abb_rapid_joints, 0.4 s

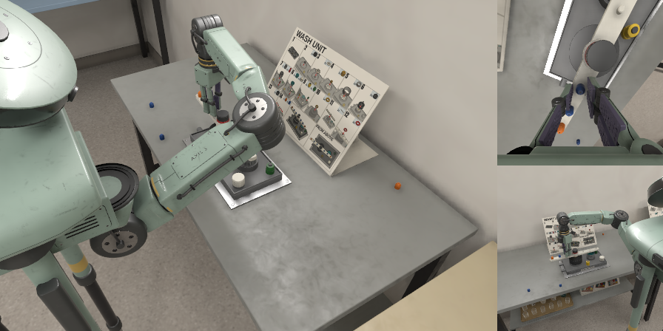R joints 9 113 -83 93 -67 95 152, 613 336 132, 0 1 -100, -91 -41 0, 24. Torso joints 616. Base. Camera 214 -572 824, 36 63 -69, 87 -50 0
MoveAbsJ [9.3,112.7,-82.5,93.1,-66.9,95.4,152.2], vmax, fine, tool0;
g_MoveTo 24.0;
Set_torso [616.1];
Set_base [0.0,0.0,0.0];

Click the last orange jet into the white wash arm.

MoveAbsJ [8.7,115.3,-80.6,89.7,-64.6,98.3,150.9], vmax, fine, tool0;
Set_base [0.1,0.1,0.0];
